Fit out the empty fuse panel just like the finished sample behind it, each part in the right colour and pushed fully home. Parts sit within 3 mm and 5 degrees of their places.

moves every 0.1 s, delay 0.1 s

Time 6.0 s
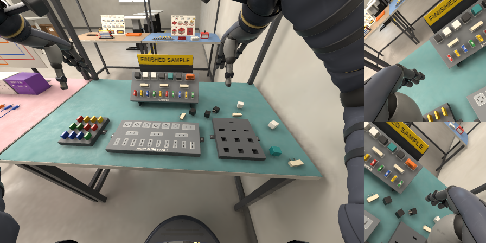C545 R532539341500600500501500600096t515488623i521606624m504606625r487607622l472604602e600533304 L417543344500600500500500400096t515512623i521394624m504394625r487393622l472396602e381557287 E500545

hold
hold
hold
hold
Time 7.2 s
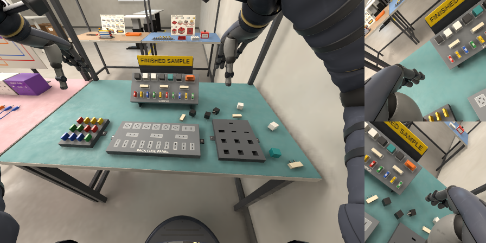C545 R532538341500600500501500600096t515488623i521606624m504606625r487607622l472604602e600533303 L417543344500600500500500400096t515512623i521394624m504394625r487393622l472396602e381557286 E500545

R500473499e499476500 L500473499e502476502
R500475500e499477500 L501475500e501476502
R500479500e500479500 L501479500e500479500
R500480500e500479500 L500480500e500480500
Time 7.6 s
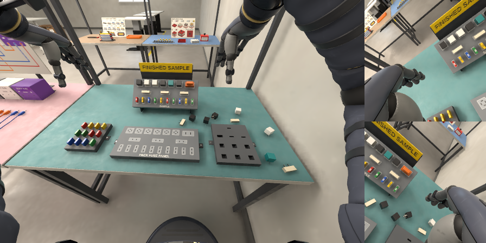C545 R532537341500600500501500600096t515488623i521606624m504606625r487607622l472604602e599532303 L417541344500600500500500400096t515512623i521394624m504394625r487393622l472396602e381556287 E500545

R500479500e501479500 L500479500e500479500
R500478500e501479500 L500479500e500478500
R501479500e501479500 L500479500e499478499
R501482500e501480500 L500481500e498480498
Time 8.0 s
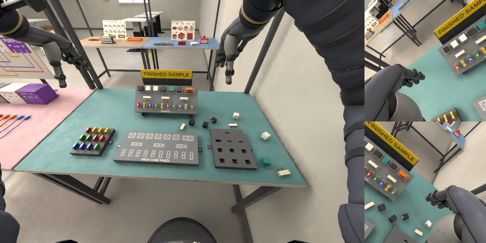C545 R532537341500600500501500600096t515488623i521606624m504606625r487607622l472604602e599532303 L417542344500600500500500400096t515512623i521394624m504394625r487393622l472396602e381556287 E500545

R500488500e502485500 L500487500e498485497
R500495500
hold
R500500500 L500500500
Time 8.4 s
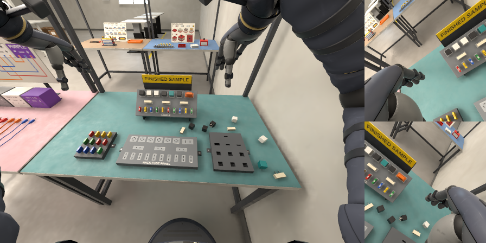C545 R533539341500600500501500600096t515488623i521606624m504606625r487607622l472604602e600533303 L417543344500600500500500400096t515512623i521394624m504394625r487393622l472396602e381557286 E500545

hold
hold
hold
Lr500503501
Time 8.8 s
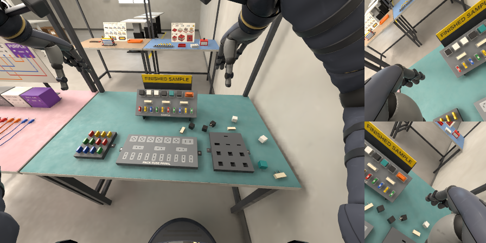C545 R532539341500600500501500600096t515488623i521606624m504606625r487607622l472604602e600533303 L417543344500600500500500400096t515512623i521394624m504394625r487393622l472396602e381557286 E500545

Li501500500m501500500r500525500l501510505
Li502500500m502500500r501555484l504540505
Li502500500r502559458l507562483
Lr502538446l506552457
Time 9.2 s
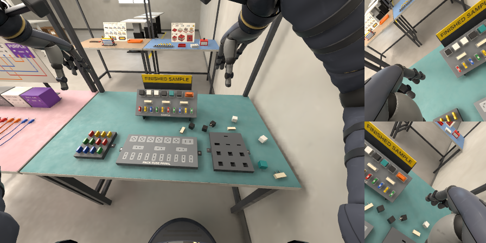C545 R532539341500600500501500600096t515488623i521606624m504606625r487607622l472604602e600533303 L417543344500600500500500400096t515512623i523395624m506394625r488447605l476437606e381557286 E500545

Lr502513462l503525456
Ll500503473
Lr500500496l500500493
L499500500500501500500t500495501i501508501m500505500l500499496
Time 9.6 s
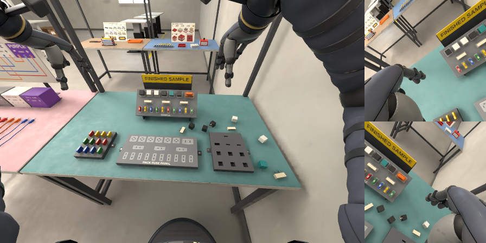C545 R532539341500600500501500600096t515488623i521606624m504606625r487607622l472604602e600533303 L417543344500600500500500400096t515512623i523394624m506394625r490460567l478462562e381557286 E500545

L498502499500503500500t500488501i501515501m500512500
L495506499500506500500i500514501m500512500e492500489
L492510498500511500500t500487500i500511500m500512500e486501481
L489513498500514500500t500487500i500511500m500512500l501500500e483501475
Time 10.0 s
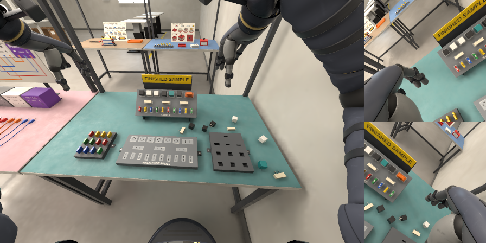C545 R532539341500600500501500600096t515488623i521606624m504606625r487607622l472604602e600533303 L415546344499600500490500401076t515499624i524411626m506407625r490460566l478461560e377558282 E500545

L488514498500515500500t500486500i500511500m500512500e485502476
L489514498500515499500t500487500i500511500m500512500e488503479
L489515498500515499500t500489500i500512500m500512500
L489514498501515500500t500490500i500512500m500512500
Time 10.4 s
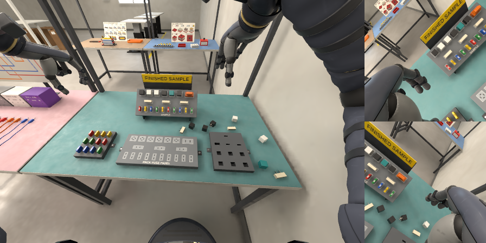C545 R532538341500600500501500600096t515488623i521606624m504606625r487607622l472604602e600533303 L410551343500600500468500405045t515483624i524425626m506422625r490460566l479461560e372559273 E500545

L489513498500515500500t500491500i500506500m500512500
L489513498500516500500t500492500i500505500m500505500
L488514498500516500500t500497500m500504500
L489514498500515500500t500497500
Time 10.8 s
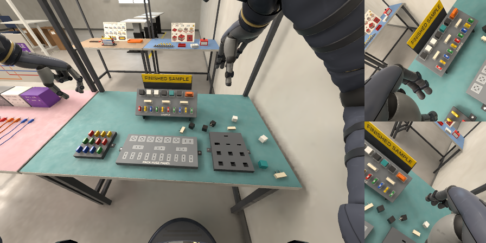C545 R532538341500600500501500600096t515488623i521606624m504606625r487607622l472604602e600533303 L406557342500600500449500414027t515474624i524433626m506432625r490460566l479461560e370561269 E500545

L489514498500515500500t500497499i500503499m500503499r500500499
L489514499500515500500t501491498i499506498m500506498r500500497l500500498
L489514499500515500500t500499500i499500500m501500500r501500500l500500499
L489514498500515500500i500498501r500500501l500500501
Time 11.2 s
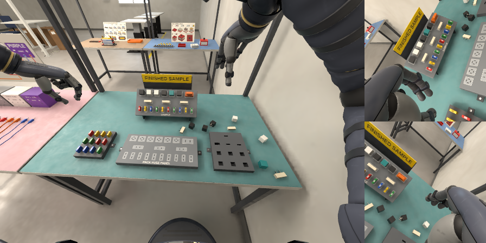C545 R532538341500600500501500600096t515488623i521606624m504606625r487607622l472604602e600533303 L400564342500600500429500430016t516468623i523438624m506437624r490460565l479461558e369563266 E500545

L489514498500515500500m500497501l500500501
L489514497500515500500
L489514498500515500500
L489514499500516500500
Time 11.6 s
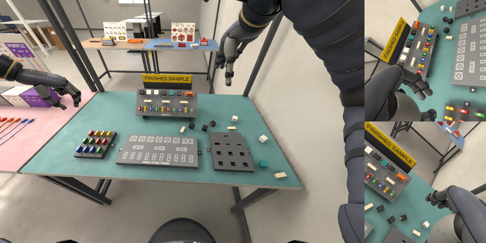C545 R532538341500600500501500600096t515488623i521606624m504606625r487607622l472604602e600533303 L395570341500600501415501448022t515472624i524435626m506434625r490460566l478461560e370565266 E500545

L490514499500516500500
L489514498500515501500
L489514498499515501500
L489514498499515500500
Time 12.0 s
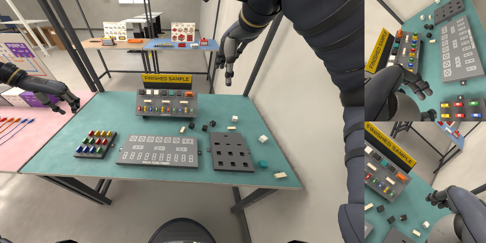C545 R532538341500600500501500600096t515488623i521606624m504606625r487607622l472604602e600533303 L391576340500600500405500470022t515472624i524435626m506434625r490460566l478461560e371567269 E500545

L489514498500515500500e502497505
L490514498500515500500e500493503
L490512498500514500500e500492503
L491510498500511500500e501494504
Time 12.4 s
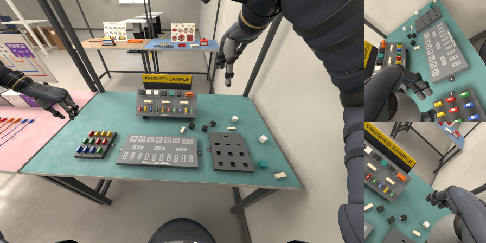C545 R533539341500600500501500600096t515488623i521606624m504606625r487607622l472604602e600533303 L387582339501600500401501489022t515472624i524435626m506434625r490460566l478461560e372566270 E500545

L494507499500508501500e501495503
L497505499500505501500e500497502
L498501500500502500500e500499501
L499500500
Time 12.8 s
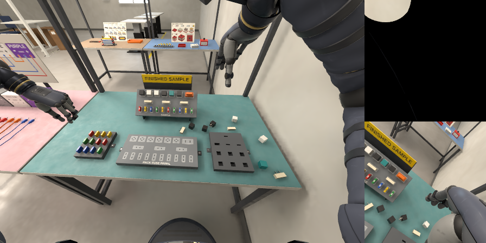C545 R532539341500600500501500600096t515488623i521606624m504606625r487607622l472604602e600533303 L384584339500600500400500500022t515472624i524435626m506434625r490460566l478461560e372564271 E500545

L500500500500500500500
hold
B498500500
B489500500
B475500500
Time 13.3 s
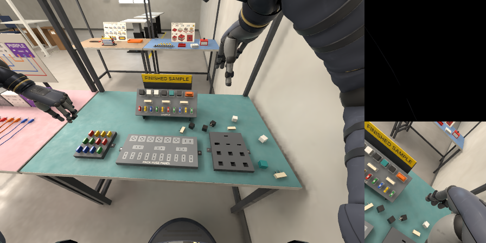C545 R532539341500600500501500600096t515488623i521606624m504606625r487607622l472604602e600533301 L384585339500600500400500500022t515472624i524435626m506434625r490460566l478461560e372563270 E500545

B463500500
L500496493 B461500500
B469500500
B484500501
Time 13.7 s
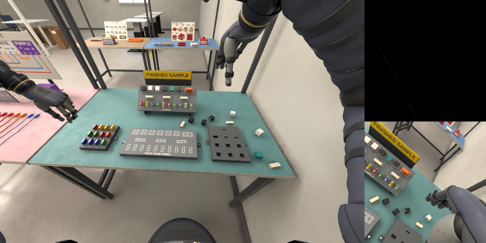C545 R532538341500600500501500600096t515488623i521606624m504606625r487607622l472604602e600533304 L384584339500600501400500500022t515472624i524435626m506434625r490460566l478461560e372564272 E500545

B496500505
B501500512
B501500523
B500500534
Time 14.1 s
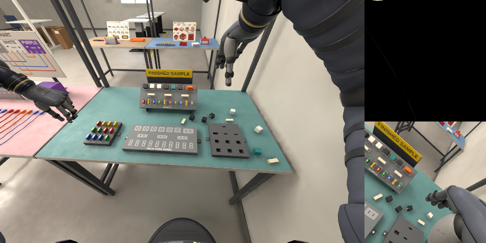C545 R532539340500600500501500600096t515488623i521606624m504606625r487607622l472604602e599533303 L384585339500600500400500500022t515472624i524435626m506434625r490460566l478461560e371563268 E500545

R498497494 L498498494 B500500543
B500500551
R499501503 L499501501 B500500558
B500500565
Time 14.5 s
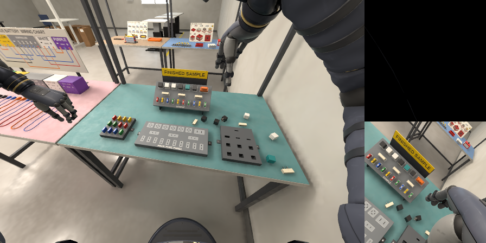C545 R532538341500600500501500600096t515488623i521606624m504606625r487607622l472604602e598533306 L384584339500600500400500500022t515472624i524435626m506434625r490460566l478461560e371563268 E500545

R499499499 B500500570
B500500575
B500500578
B500500580
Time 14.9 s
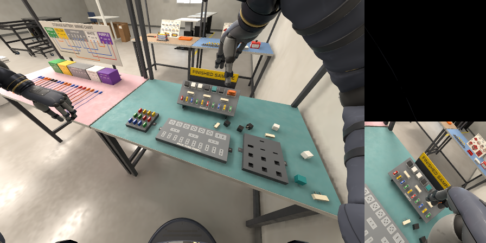C545 R532538341500600500501500600096t515488623i521606624m504606625r487607622l472604602e597533306 L384584339500600500400500500022t515472624i524435626m506434625r490460566l478461560e370563267 E500545

L500500500 B500500581
R500500500 B500500580
B500500578
B500500575
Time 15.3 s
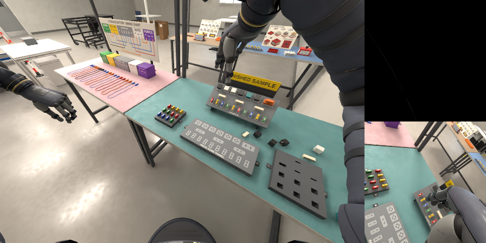C545 R532538341500600500501500600096t515488623i521606624m504606625r487607622l472604602e597533306 L384584338500600500400500500022t515472624i524435626m506434625r490460566l478461560e370563267 E500545

B500500571
B500500565
B500500558
B500500550
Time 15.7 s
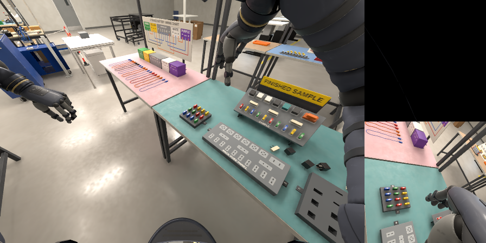C545 R532538341500600500501500600096t515488623i521606624m504606625r487607622l472604602e598533305 L384584338500600500400500500022t515472624i524435626m506434625r490460566l478461560e371563268 E500545

R502500499 L501499501 B500500542
L502499501 B500500533
B500500524
L502500500 B500500513
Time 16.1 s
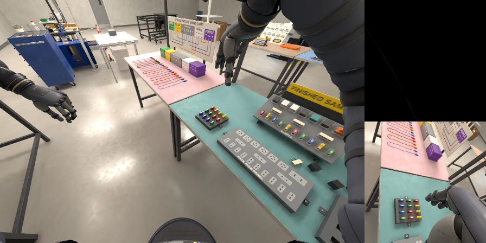C545 R532538341500600500501500600096t515488623i521606624m504606625r487607622l472604602e599533304 L384584339500600500400500500022t515472624i524435626m506434625r490460566l478461560e372563270 E500545

R502500500 L502500501 B502500504
B512500500
B527500499
B541500499
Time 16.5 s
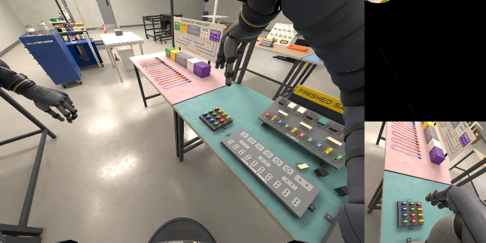C545 R532538341500600501501499600096t515488623i521606624m504606625r487607622l472604602e600533307 L384584340500600501400500500022t515472624i524435626m506434625r490460566l478461560e372564275 E500545

B551500499
B556500500
B557500500
B553500500
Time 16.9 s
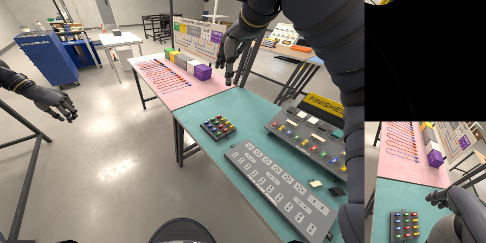C545 R532539341500600500501500600096t515488623i521606624m504606625r487607622l472604602e600533305 L384585339500600500400500500022t515472624i524435626m506434625r490460566l478461560e372563274 E500545

B544500499
B531500500
B515500500
B504500497
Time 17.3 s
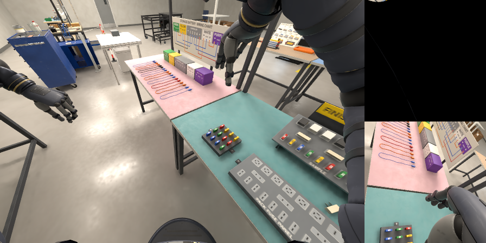C546 R532539340500600499501501600096t515488623i521606624m504606625r487607622l472604602e600533302 L384585339500600500400500500022t515472624i524435626m506434625r490460566l478461560e372563270 E500545

B499500489
B499500479
B500500468
R502502504 L502501504 B500500459
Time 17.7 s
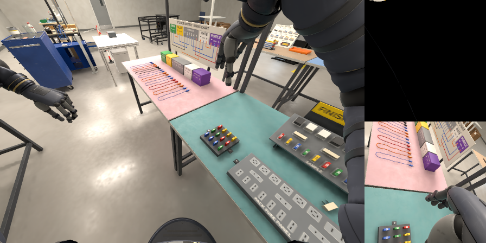C545 R532538341500600500501500600096t515488623i521606624m504606625r487607622l472604602e601533303 L384584339500600501400500500022t515472624i524435626m506434625r490460566l478461560e373564274 E500545

R502501502 B500500450
L501499499 B500500443
R502499497 B500500436
B500500431
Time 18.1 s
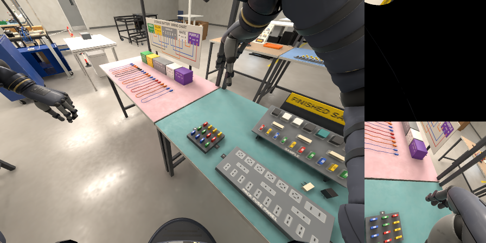C545 R533538341500600500501500600096t515488623i521606624m504606625r487607622l472604602e600533303 L384584339500600500400500500022t515472624i524435626m506434625r490460566l478461560e372564271 E500545

L501500502 B500500426
L501500501500501500500 B500500422
B500500420
R501499498 L501499499 B500500420
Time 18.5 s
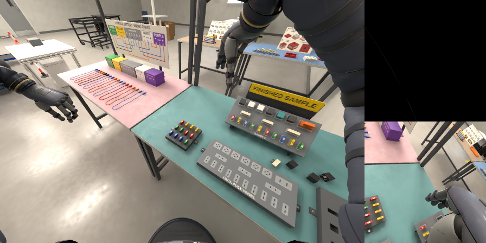C545 R533539340500600500501500600096t515488623i521606624m504606625r487607622l472604602e603533300 L385584339500600500400500501022t515472624i524435626m506434625r490460566l478461560e374564275 E500545

B500500420
B500500421
R500500500 B500500424
B500500429
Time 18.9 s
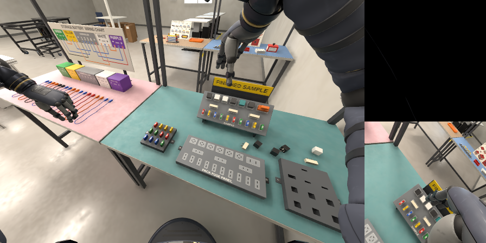C545 R533538340500600500501500600096t515488623i521606624m504606625r487607622l472604602e603533300 L385584340500600500400500501022t515472624i524435626m506434625r490460566l478461560e374564276 E500545

B500500435
B500500441
B500500449
L499500499 B500500457
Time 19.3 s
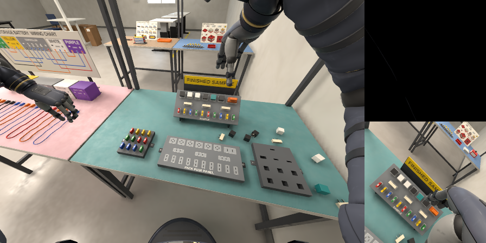C545 R533538340500600500501500600096t515488623i521606624m504606625r487607622l472604602e602533301 L385584340500600500400500501022t515472624i524435626m506434625r490460566l478461560e373564274 E500545

R499500500 B500500466
L499500499 B500500475
R498499500 L499500499500499500500 B500500486
L498500498
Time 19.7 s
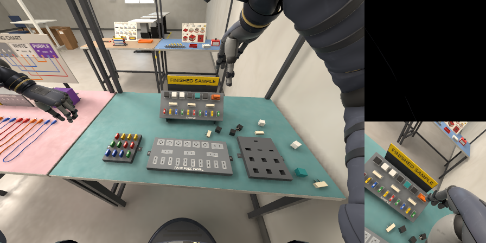C545 R533539341500600500501500600096t515488623i521606624m504606625r487607622l472604602e600533303 L384584339500600500400500501022t515472624i524435626m506434625r490460566l478461560e372564272 E500545

hold
hold
R500500500
hold
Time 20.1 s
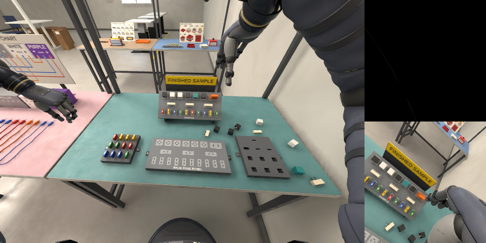C545 R533538341500600500501500600096t515488623i521606624m504606625r487607622l472604602e600533303 L384584339500600500400500500022t515472624i524435626m506434625r490460566l478461560e372564271 E500545

hold
hold
L503505499
L508511499
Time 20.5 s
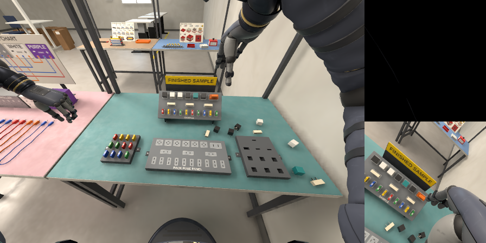C545 R532538341500600500501500600096t515488623i521606624m504606625r487607622l472604602e600533303 L384584339500600500400500500022t515472624i524435626m506434625r490460566l478461560e372563271 E500545

L513518498
L517524497
L518527497
L518527497
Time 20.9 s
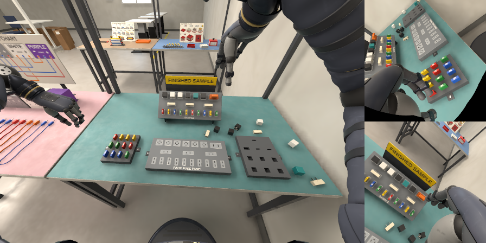C545 R532538341500600500501500600096t515488623i521606624m504606625r487607622l472604602e600533303 L390593338500600500400500500022t515472624i524435626m506434625r490460566l478461560e371567267 E500545

L517523498
L515519498500501500500
L511514498
L506510499
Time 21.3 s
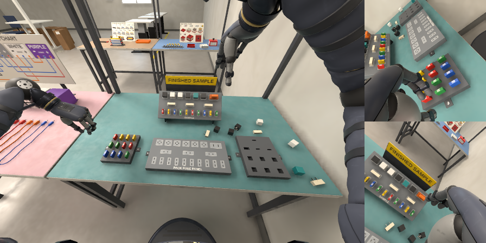C545 R532538341500600500501500600096t515488623i521606624m504606625r487607622l472604602e600533303 L397603337500600500400500501022t515472624i524435626m506434625r490460566l478461560e370570265 E500545

L503505499
hold
hold
hold
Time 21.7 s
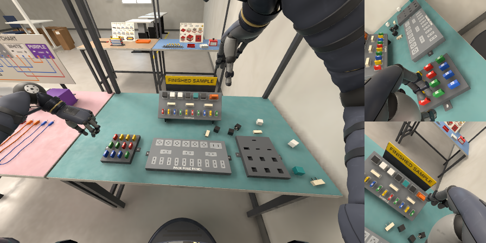C545 R532538341500600500501500600096t515488623i521606624m504606625r487607622l472604602e600533303 L398605337500600500400500501022t515472624i524435626m506434625r490460566l478461560e370571264 E500545

Le498494499
Le497488498
Le496484498
Le497485498
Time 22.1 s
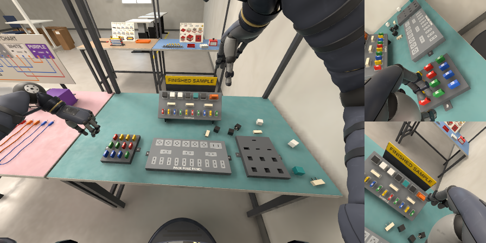C545 R532538341500600500501500600096t515488623i521606624m504606625r487607622l472604602e600533303 L398605337500600500400500501022t515472624i524435626m506434625r490460566l478461560e369566264 E500545

Le497486498
Le498487498
Le498489499
Le498487499
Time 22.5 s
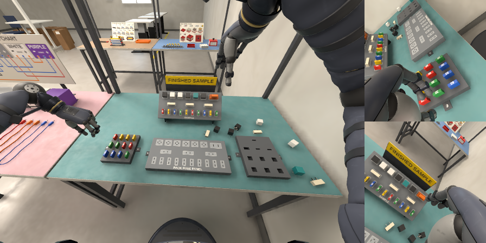C545 R532538341500600500501500600096t515488623i521606624m504606625r487607622l472604602e600533303 L398605337500600500400500501022t515472624i524435626m506434625r490460566l478461560e368561263 E500545

Le499489499
Le499488499
L500500500e499488500
Le499490500
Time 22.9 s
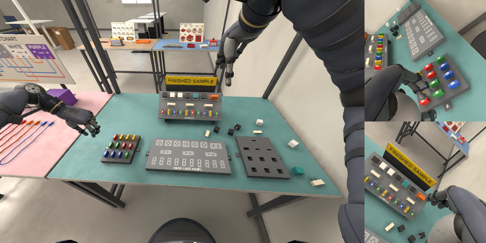C545 R532539341500600500501500600096t515488623i521606624m504606625r487607622l472604602e600533303 L398605337500600500400500501022t515472624i524435626m506434625r490460566l478461560e368557263 E500545

Re500500500 Le500489500
hold
L500500500
hold
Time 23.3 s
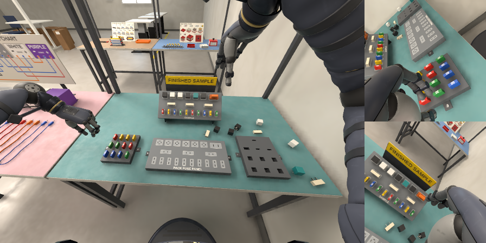C545 R532538341500600500501500600096t515488623i521606624m504606625r487607622l472604602e600533303 L398605337500600500400500501022t515472624i524435626m506434625r490460566l478461560e368553263 E500545

hold
L505504500t500499500i500501500
L511510501500501500500t500495499i500504499m500502499r500500499
L517517501500502500500t500499500i500502500m500502500r500500499
L521522501500502500500t500495499i500503499m500502499e502502507
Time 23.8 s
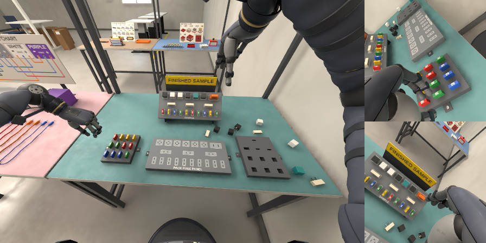C545 R532538341500600500501500600096t515488623i521606624m504606625r487607622l472604602e600533303 L401608337500600500400500502018t515469624i524437625m506435625r490460566l478461560e368554265 E500545

L521522502500502500500t501491498i499504499m500504499r500500497l501500497e503501508
L519519502501502500500t500501500i500499500m500500501r500500501l501500500
L514514501t500504501r500500501
L509509500500501500500l500500502
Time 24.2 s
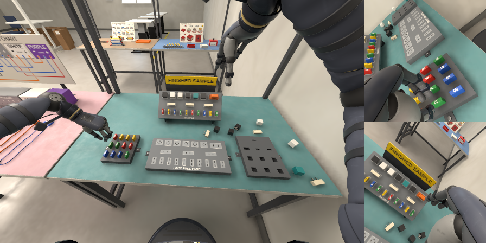C545 R533538341500600500501500600096t515488623i521606624m504606625r487607622l472604602e600533303 L410617338500600500400500505013t516466623i523438625m506437625r490460565l479461558e369555268 E500545

L505505500
hold
hold
hold
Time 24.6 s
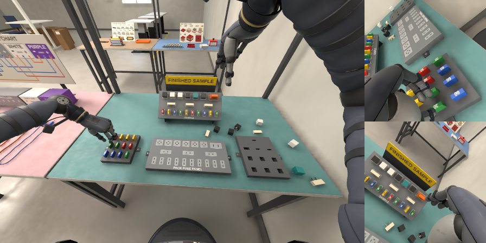C545 R532538341500600500501500600096t515488623i521606624m504606625r487607622l472604602e600533303 L412619338500600500400500505019t515470624i524436625m506436626r490460566l479461560e370555268 E500545

L499501500t500498500i500501500m500502499
L499504500t500492498i500504499m500505498r500500499l500500499
L500507500t500497499i500501499m500502499r501500500
L500510499t500492498i499504499m500504499r500500498l500500498
L500511499t500501500i500499500m500499500r500500501l501500500
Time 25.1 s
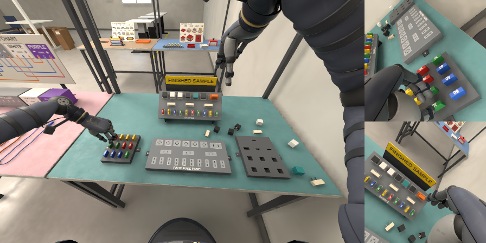C545 R532538341500600500501500600096t515488623i521606624m504606625r487607622l472604602e600533303 L411621338500600500400500505011t515465623i524439624m506439624r490460566l478461559e370556269 E500545

L500511500t500496499i500502500m500502499r500500499l501500499
L500510500t500506502i501498501m500498501r500500501l500500501
L500508500l500500501
L500506500
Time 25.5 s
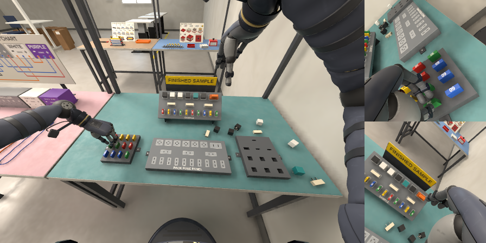C545 R532538341500600500501500600096t515488623i521606624m504606625r487607622l472604602e600533303 L411626338500600500400500505011t515465623i524439625m506440624r490460565l479461559e370558269 E500545

L500504500
Lm500498501
hold
hold
